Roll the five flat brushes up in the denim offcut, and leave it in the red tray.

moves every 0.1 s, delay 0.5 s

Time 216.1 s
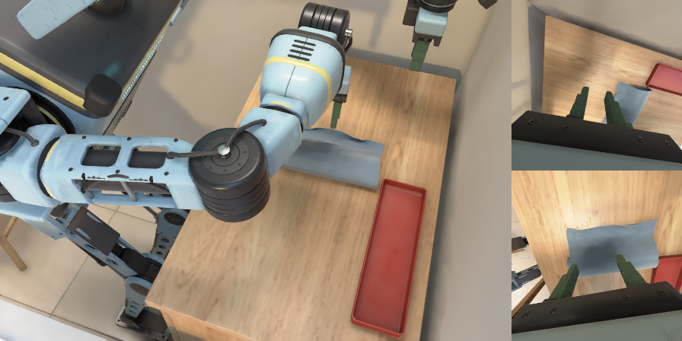C552 R521673413500600501598500483068e485625344 L571654434499600502470501405030e518615489

R503504495500482500505
R503505496500482500500
R503504497500482500500
R503504497500482500500
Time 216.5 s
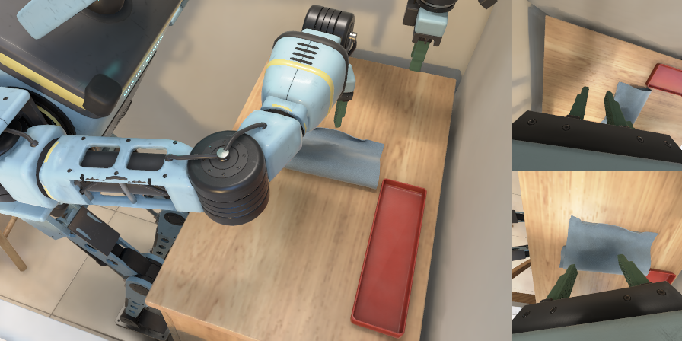C552 R521672410499600500599501510074e485625342 L571654434499600502470501405030e518615489

R503504496500482500504e500500498
R503504496500482500500
R502502497500482500500
R502501497500482499500
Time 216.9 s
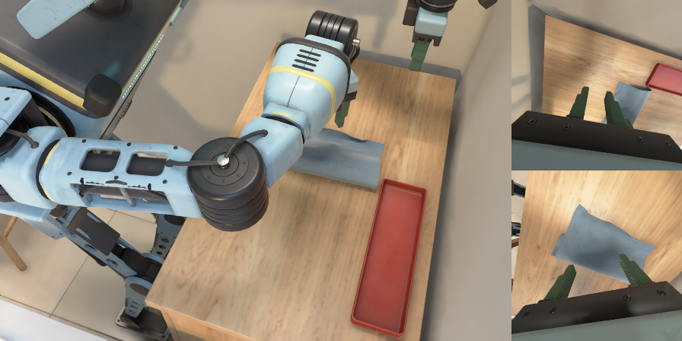C552 R523674408499600500593500537079e485627341 L571654434499600502470501405030e518615489

R502503496500482500504
R502503497500482500500
R503503497500482500500
R503503497500482500500e499499498
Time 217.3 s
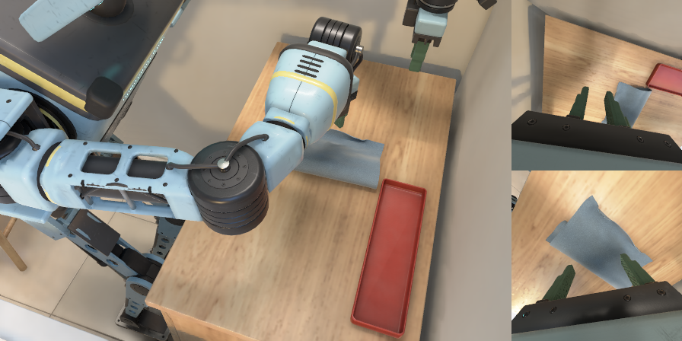C552 R524676407499600500579501561083e485628340 L571654434499600502470502405030e518616488

R503503496500483500503
R502502497500485499500
R502502498500488500500
R502501498500491500500
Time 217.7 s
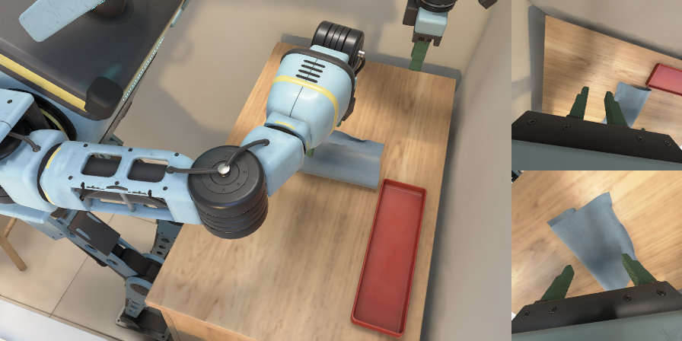C552 R525677405499600500559500581087e485629339 L571654434499600502470501405030e518615488

R501502498500495500500
hold
R500500500500500500504
hold
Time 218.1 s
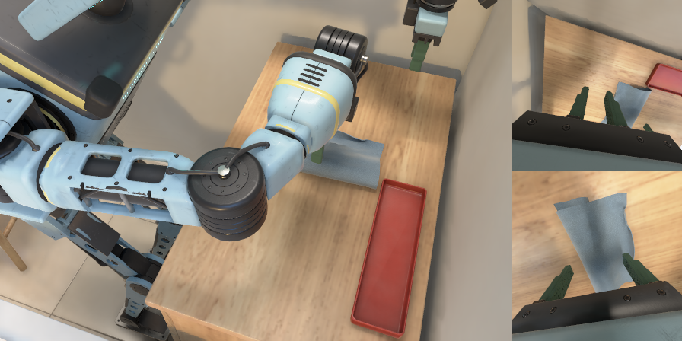C552 R526678404500600500537500593090e485629339 L571654434499600502470501405030e518615488

R500500500500500500497
R500500500
hold
hold
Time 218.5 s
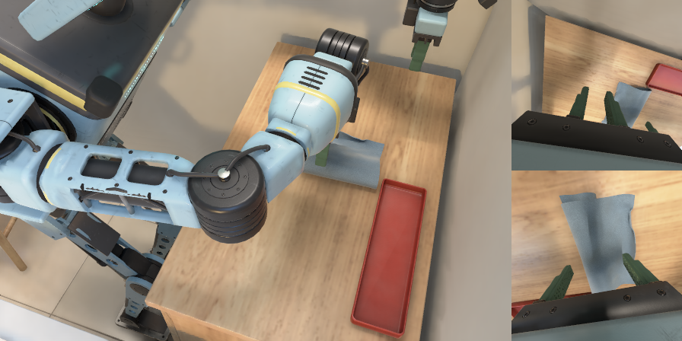C552 R526678403500600500528500596090e485630338 L571654434499600502470501405030e518615488

R500503500
R500506499500500500495
R500508496
R500510495500500500495
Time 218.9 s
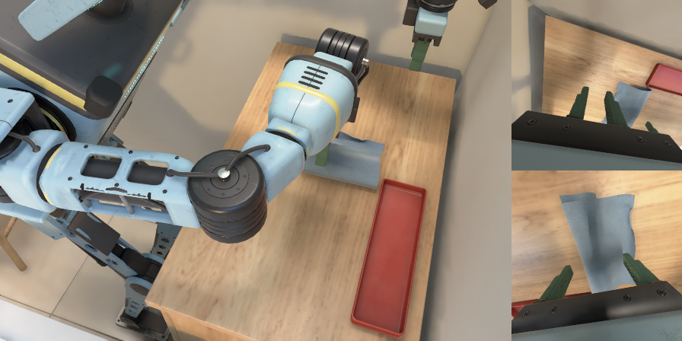C552 R526678403500600500528500596092e485630338 L571654434499600502470501405030e518615488

R500514496
R500516497
R500516497
R501515498
R501513499
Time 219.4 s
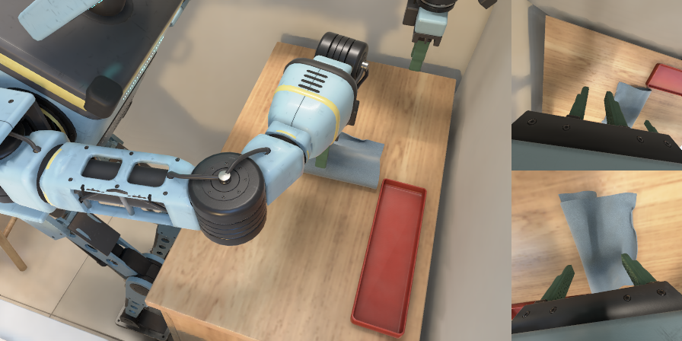C552 R526680402500600500528500596087e485631338 L571654434499600502470501405030e518615488

R501511499500500500503
R501509499
R501506500500500499485
R500503502e500497501
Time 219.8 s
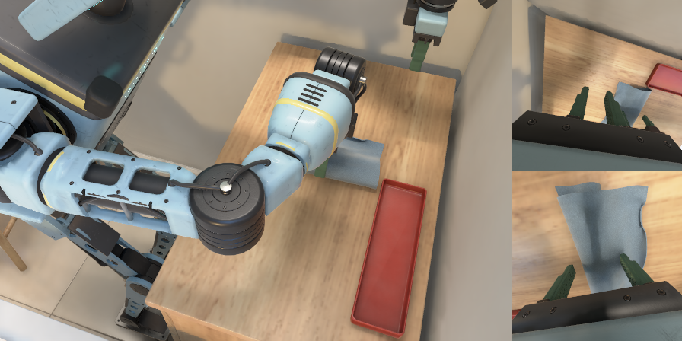C552 R526687401500600500528500596082e484635336 L571654434499600502470501405030e518615488

R499501502500500500478
R500500502 L500500500
R501501502
hold
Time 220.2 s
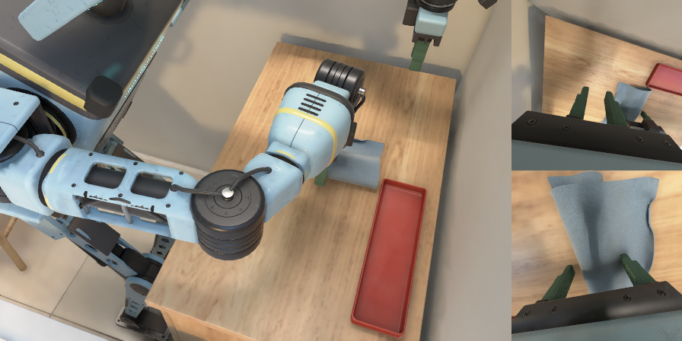C552 R527692400500600500528500596085e484637336 L571654434499600502470501405030e518615488

hold
hold
hold
hold
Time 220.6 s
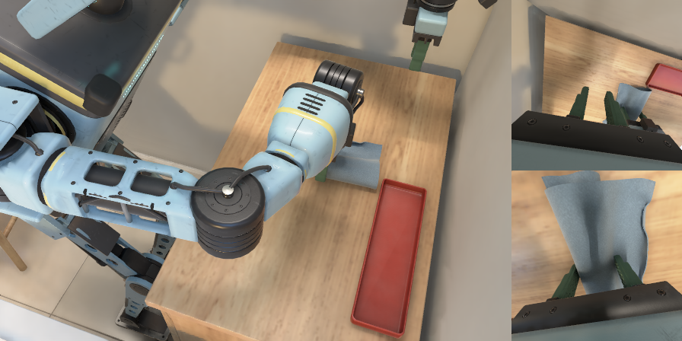C552 R527693401500600500528500596062e484637337 L571654434499600502470501405030e518615488

hold
hold
hold
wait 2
R500501500500500500497
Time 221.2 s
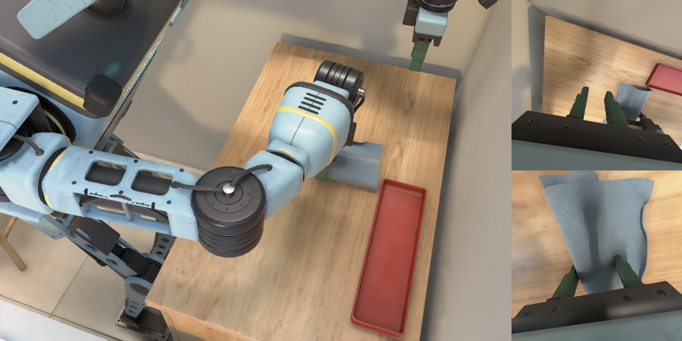C552 R527693401500600500528500596062e484637337 L571654434499600502470501405030e518615488

hold
R500501501500500500497
hold
R500500500500500500497
hold
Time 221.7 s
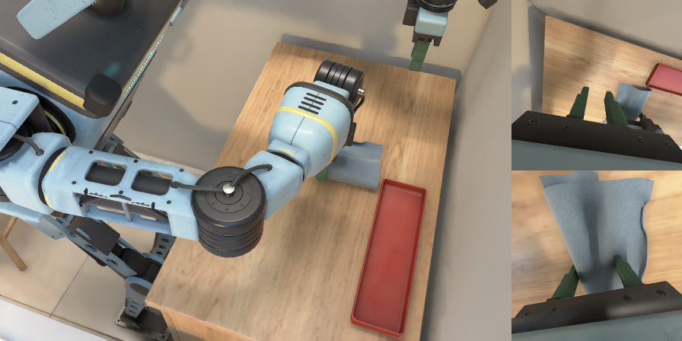C552 R527693401500600500528500596062e484637337 L571654434499600502470501405030e518615488

R500500500500500500497
hold
R500500500500500500497
hold
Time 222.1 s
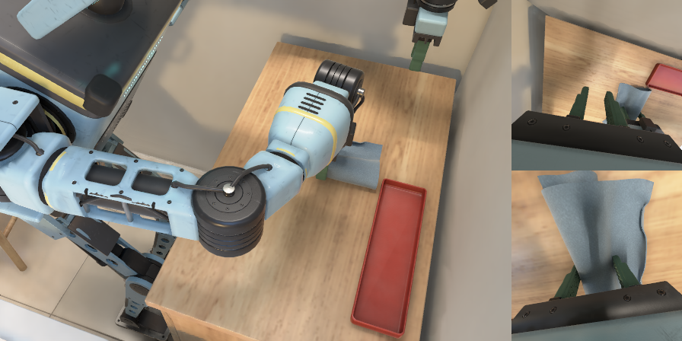C552 R527693401500600500528500596054e484637337 L571654434499600502470501405030e518615488

R500501500500500500497
hold
R500500500500500500497
hold
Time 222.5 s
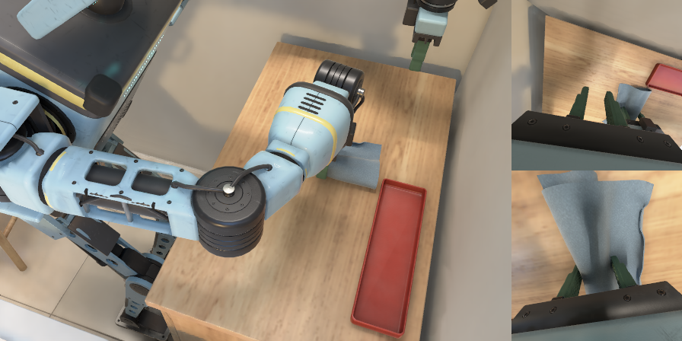C552 R527693401500600500528500596048e484637337 L571654434499600502470501405030e518615488

R500501500499500500497
hold
R500501500500500500497
hold
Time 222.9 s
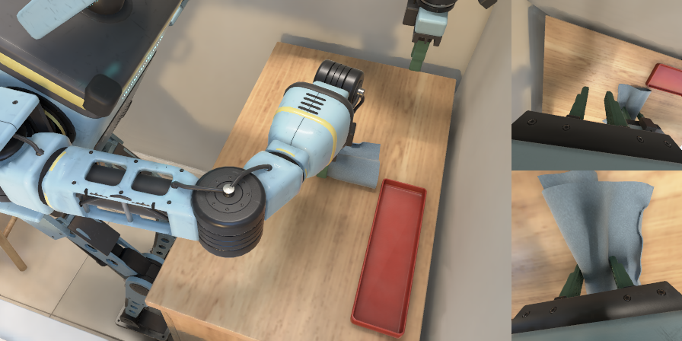C552 R527693401500600500528500596044e484637337 L571654434499600502470501405030e518615488

R500501500500500500497
hold
R501501500500500500497
hold
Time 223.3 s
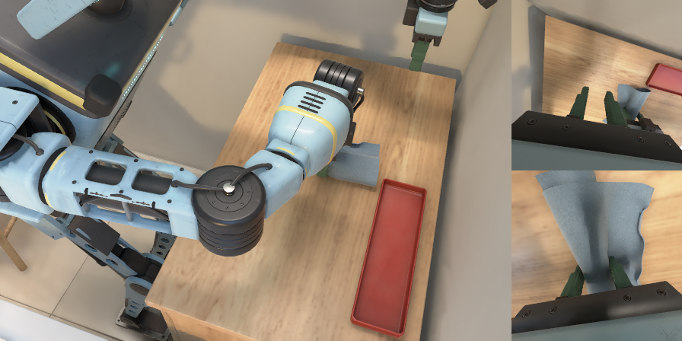C552 R527693401500600499528501596041e484637338 L571654434499600502470501405030e518615488

R500501500500500500497
hold
hold
hold
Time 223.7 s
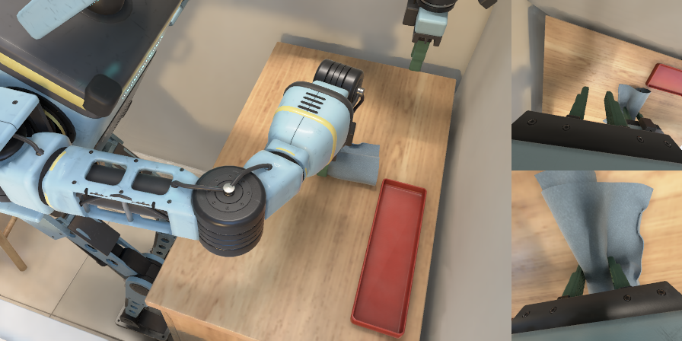C552 R527693401500600499528501596038e484637338 L571654434499600502470501405030e518615488

hold
hold
hold
hold
hold
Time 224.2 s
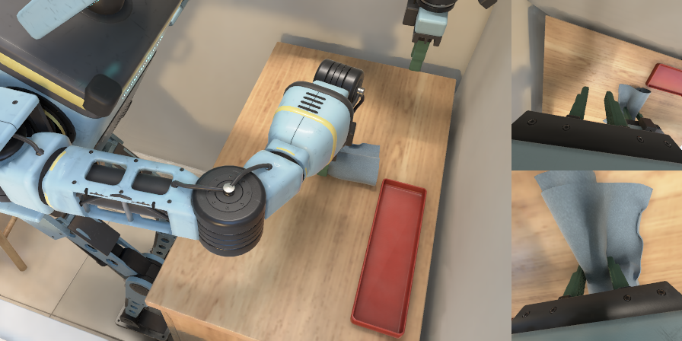C552 R527693401500600499528501596037e484637338 L571654434499600502470501405030e518615488

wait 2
R500499500
R500498500
R500495500500500500497
R499492500
R498490500501500501497
R498490500501501501500
R500489500500501500497
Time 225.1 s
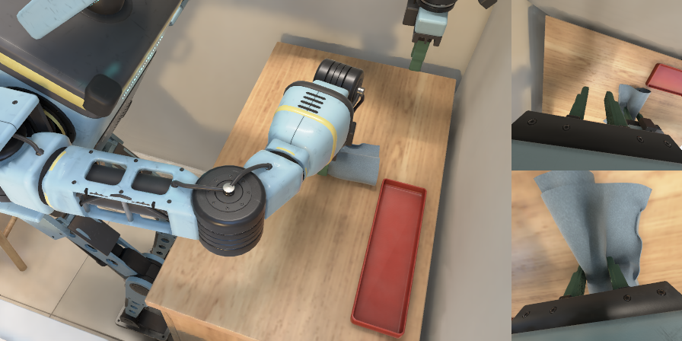C552 R527693401500600499528501596035e484637338 L571654434499600502470501405030e518615488

R501489500
R500489500500501500497
R500489499
R500490499500501500497
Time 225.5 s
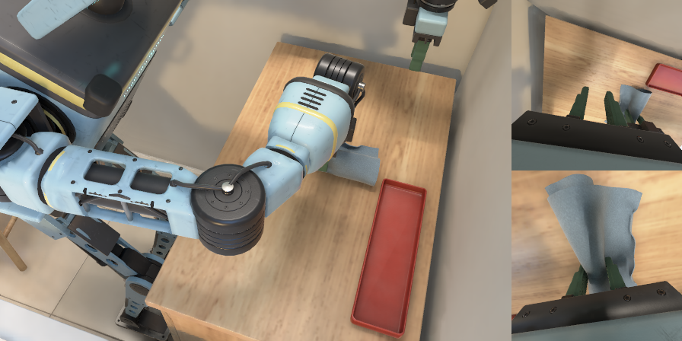C552 R527689401500600500529500596031e484636337 L571654434499600502470501405030e518615488

R500491499500501500500
R500492499500501500497
R500492499500501500500
R500494499500501500497
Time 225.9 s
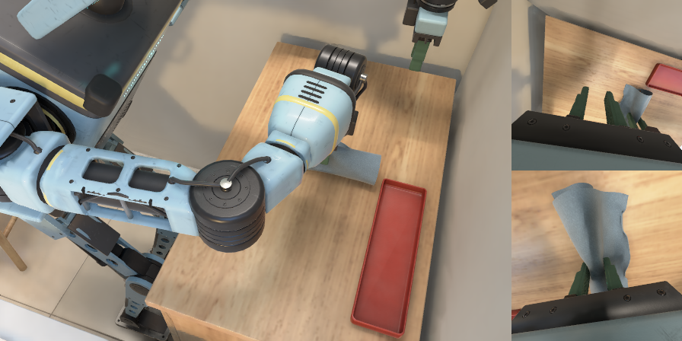C552 R527685401500600500530500595025e484633337 L571654434499600502470501405030e518615488

R500496499
R499498500500500500497
hold
R500499500500500500497
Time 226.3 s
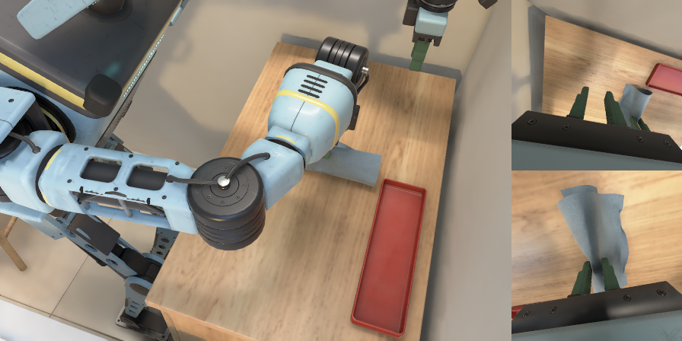C552 R527681401500600500531500595019e484631337 L571654434499600502470501405030e518615488

hold
R500500500500500500497
R500500500
R500500500500500500497
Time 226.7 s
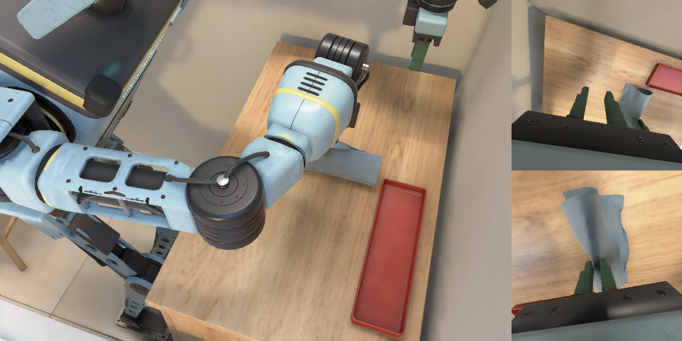C552 R526679401500600500532500595013e484630337 L571654434499600502470501405030e518615488

hold
hold
hold
hold
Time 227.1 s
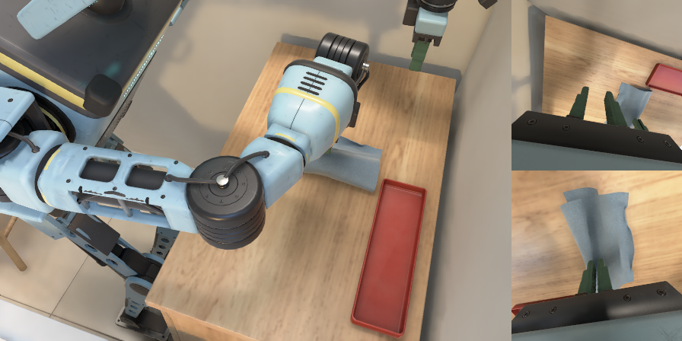C552 R526679401500600500532500595005e484630337 L571654434499600502470501405030e518615488

hold
hold
hold
R501500503
R500500500
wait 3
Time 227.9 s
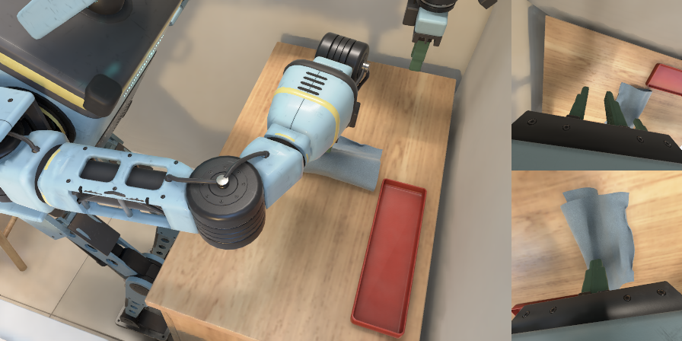C552 R526679401500600500532500595000e484630337 L571654434499600502470501405030e518615488

hold
hold
hold
R500501500
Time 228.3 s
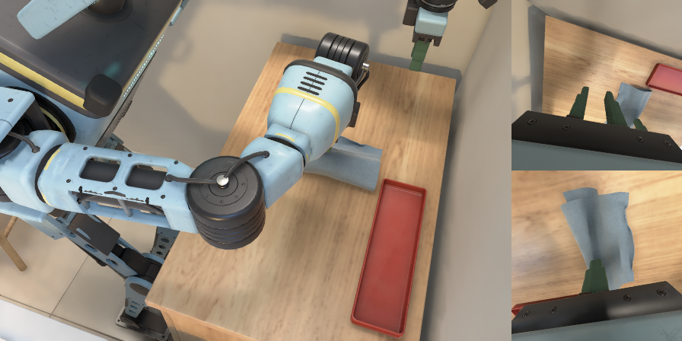C552 R526679401500600500532500595000e484630337 L571654434499600502470501405030e518615488

R500502500
hold
R500501500
R500501500
R500501500
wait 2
R501500503500500500508
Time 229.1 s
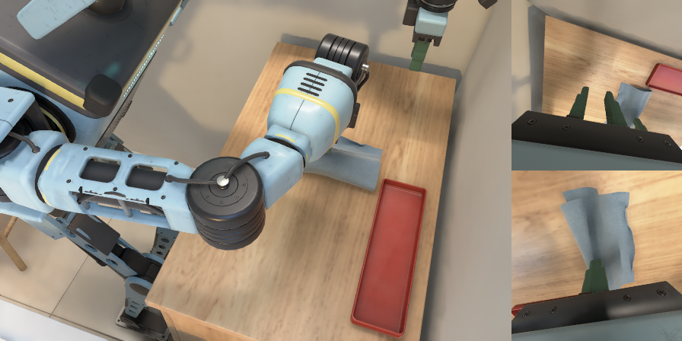C552 R526679401500600500532500595000e484631337 L571654434499600502470501405030e518615488

R501501506
R502500510500499500500
R504499513
R505499515500498500500
R506500517
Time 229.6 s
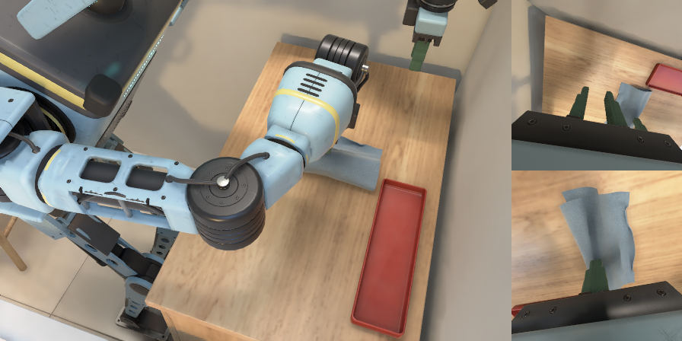C552 R526680401500600500532500595000e484631337 L571654434499600502470501405030e518615488

R506503517500499500500
R504506517500499500500
R503511514
R503515511
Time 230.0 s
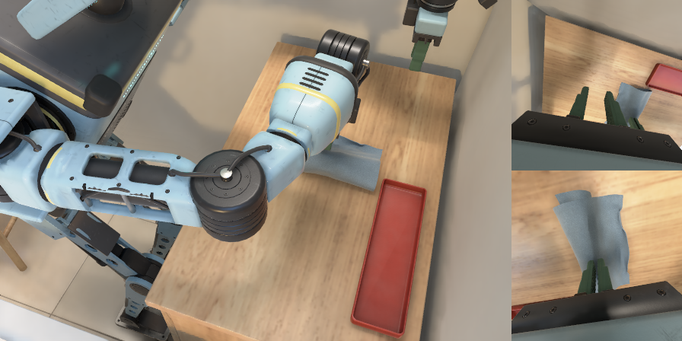C552 R527680405500600500531500595006e485631341 L571654434499600502470501405030e518615488

R503517507
R502517505
R501516502
R500514501
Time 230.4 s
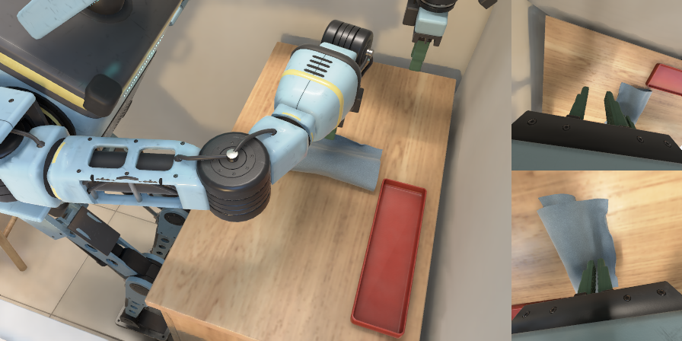C552 R530681412500600500529500596006e486632349 L571654434499600502470501405030e518615488

R500511500e500502500
R500509500
hold
hold
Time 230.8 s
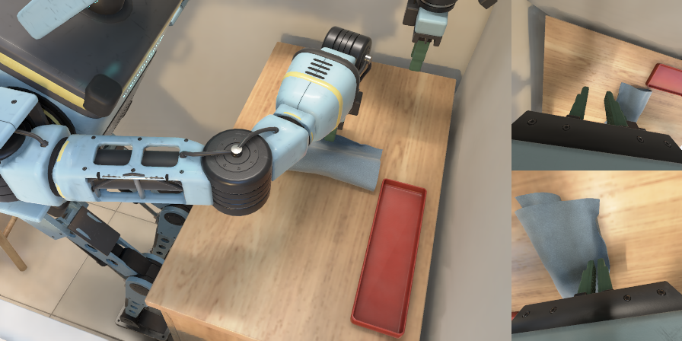C552 R531688416500600500529500596006e487635353 L571654434499600502470501405030e518615488

hold
hold
hold
R500501500
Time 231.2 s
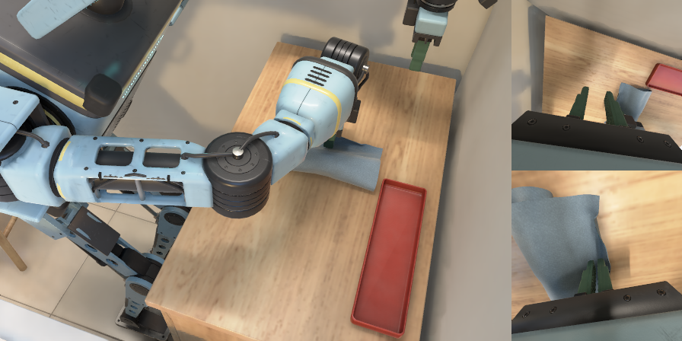C552 R531693416500600500529500596006e487637353 L571654434499600502470501405030e518615488

R500502500
hold
R500501500
R500502500
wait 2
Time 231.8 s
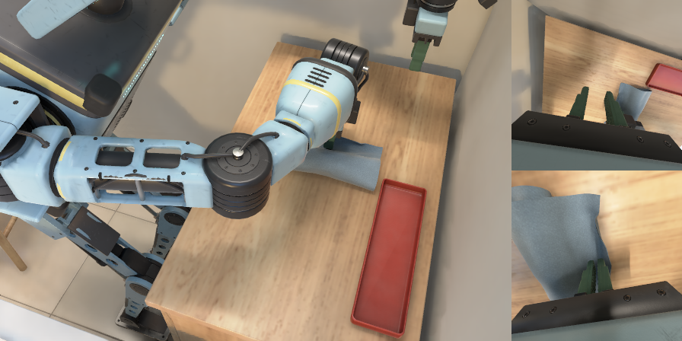C552 R531693416500600500529500596006e487638353 L571654434499600502470501405030e518615488

hold
R501501502
R501501504
R502501506
R502501507
R502501507
R502501508
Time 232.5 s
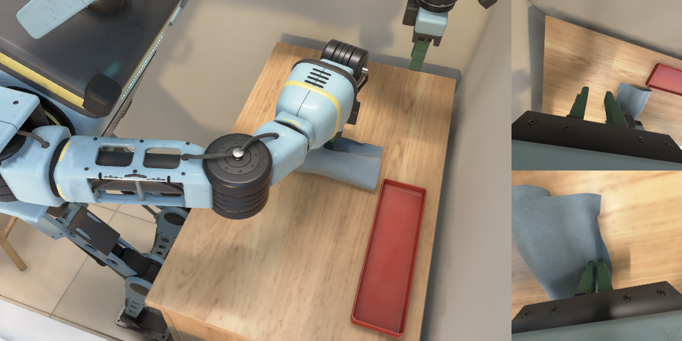C552 R531694416500600500529500596006e487638353 L571654434499600502470501405030e518615488

R502501508
R502501508
R503501508
R502501508
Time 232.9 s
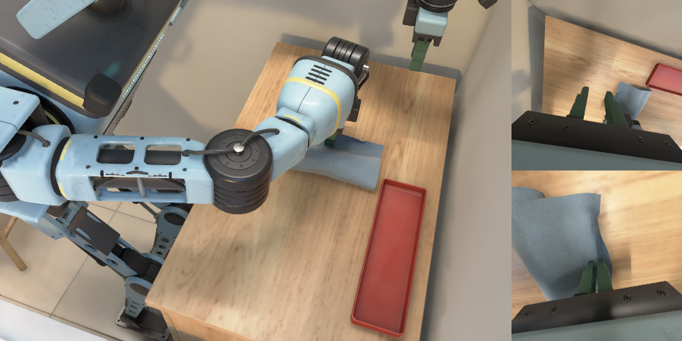C552 R531694418500600500529500596006e487638356 L571654434499600502470501405030e518615488

R502501506
R501501505
R501501504
hold
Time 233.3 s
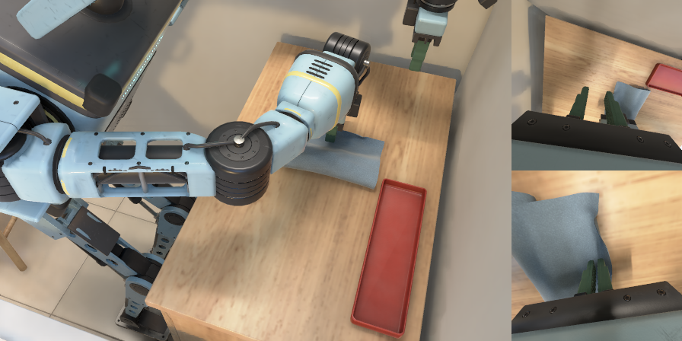C552 R532694421500600500529500596006e487638359 L571654434499600502470501405030e518615488

hold
hold
hold
hold
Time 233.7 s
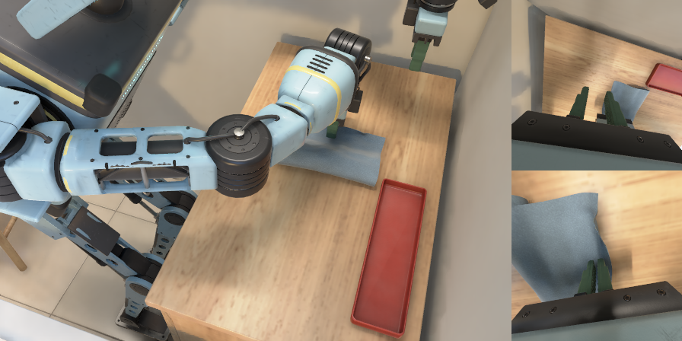C552 R533694424500600500529500596006e487638363 L571654434499600502470501405030e518615488

hold
R501494500
R501487499500500500504
R501480497
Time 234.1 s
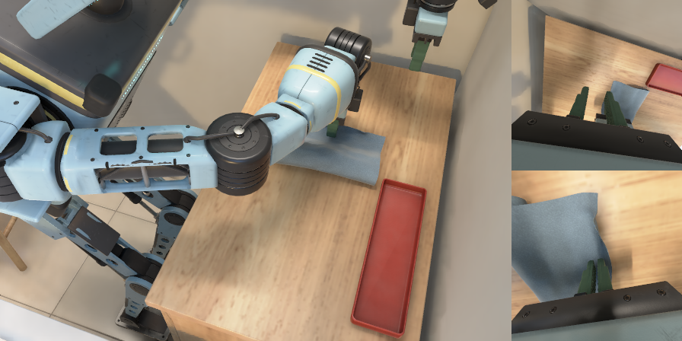C552 R533694424500600500529500596006e487638363 L571654434499600502470501405030e518615488

R500476494499499500509
R501476482
R502480470500500500509
R503484462
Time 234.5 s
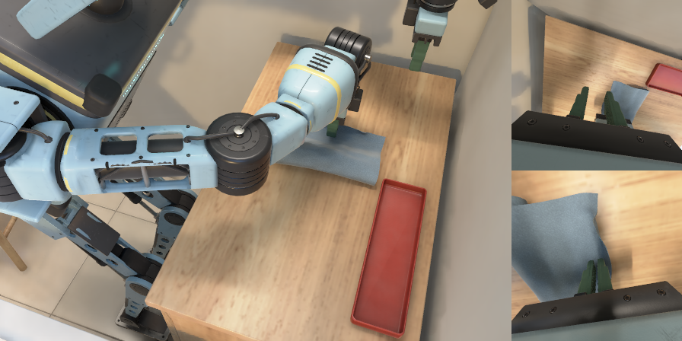C552 R533693424500600500529500596006e487638363 L571654434499600502470501405030e518615488

R503487460500500500508e497491466 L499500499500500500505
R504491459 L494501497
R505493459500500500508 L489503495
R505496459 L483505492
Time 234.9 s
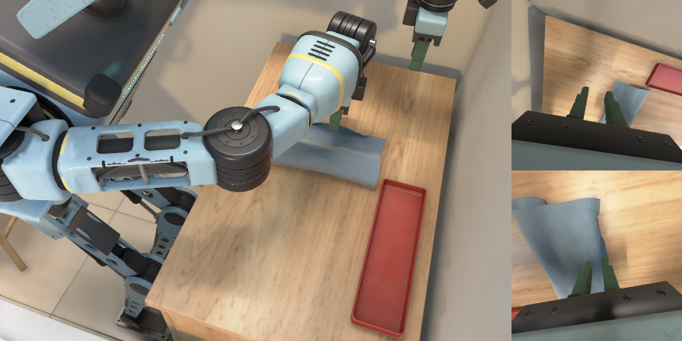C552 R534683421500600499528501596019e487633360 L571654434499600502470501405030e518615488

R505498459500500501508 L478506490500500500505
R504499459 L472507487
R503499460500500500505e491498473 L466508485500500500505
R503500463 L463509483
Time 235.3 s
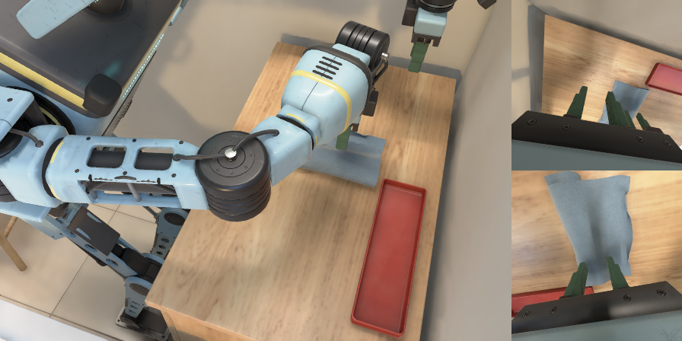C552 R535677403501600499528501596036e486630345 L570654434500600502470501405035e518615489

R503500469500500500503 L463508484500500500506
R503500477 L465508486499500500500
R503500485 L465509488499500499505
R504500493 L465511489
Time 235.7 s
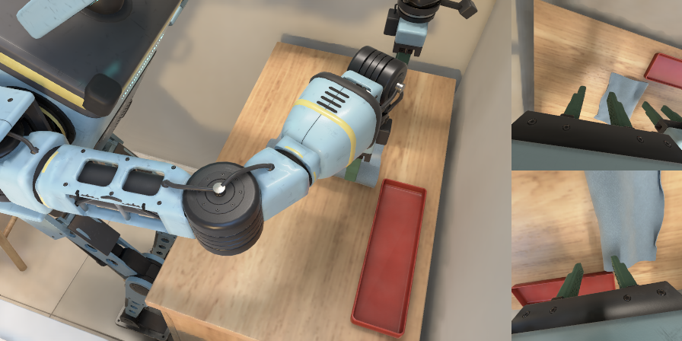C552 R538676386500600500528501596052e483630333 L561656429500600502470502405040e518616492

R506500500499500500506 L464511488499500499506
R508500505 L463511487499500499500
R509500509500500500503 L462512487499500498507e501499493
R510501514 L463514488499500497500
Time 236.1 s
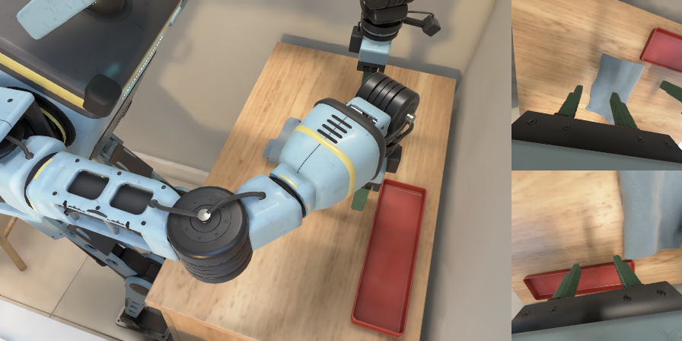C552 R539676372500600500528500596060e480630324 L545660422501600501470502405051e518617494

R509502517 L465516489499500497507
R508504520 L468518490499500497500
R507504521500500499505 L471518490499500497503
R506505521 L475518492499500497500
